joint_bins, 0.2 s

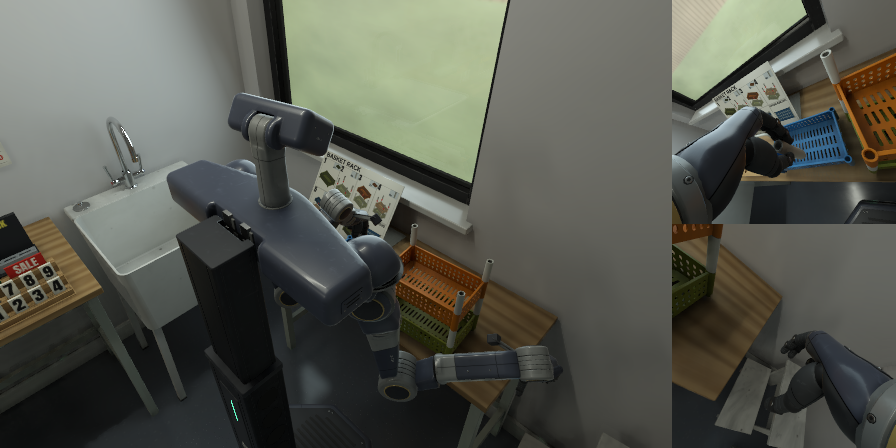R joints 51 19 4 91 29 -86 -51, 402 -481 132, 0 0 -100, 100 0 0, 76, tips 15 1 125, 24 92 126, 6 92 125, -10 40 66, -21 39 59. L joints -53 21 17 127 -43 -115 28, 380 95 281, 3 1 -100, -93 -36 -3, 11, tips 15 -34 124, 23 -59 125, 7 -63 126, -10 -43 56, -22 -42 51. Torso joints 651. Base. Camera -365 -600 1138, 54 58 -62, 72 -70 -3

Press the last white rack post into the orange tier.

128 128 128 128 128 128 128 200 128 128 128 128 128 128 128 128 128 128 128 128 128 128 128 92 150 147 116 103 128 123 0 128 128 128 128 128 128 128 128 128 128 128 128 128 128 128 128 128 128 128
